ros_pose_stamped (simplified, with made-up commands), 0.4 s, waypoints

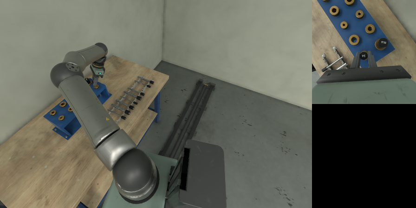R 495 -470 176, 33 34 -88, 71 -71 0, 21. Base. Camera -50 78 824, 14 -58 -80, -97 -24 0
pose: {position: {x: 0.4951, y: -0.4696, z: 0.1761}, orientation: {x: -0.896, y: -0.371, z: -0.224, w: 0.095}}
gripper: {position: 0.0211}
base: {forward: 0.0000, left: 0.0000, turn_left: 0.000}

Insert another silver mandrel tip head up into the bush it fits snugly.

pose: {position: {x: 0.4951, y: -0.4697, z: 0.1566}, orientation: {x: -0.896, y: -0.373, z: -0.223, w: 0.089}}
gripper: {position: 0.0000}
